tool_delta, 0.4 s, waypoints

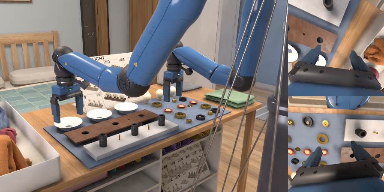R 135 387 1200, 0 100 0, -61 0 -79, 94. L -284 385 959, 0 100 0, -61 0 -79, 94. Base. Camera 1319, 0 31 95, 100 0 0

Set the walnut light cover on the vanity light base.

R483499506500500504460 L493502511500500506460 B500500500
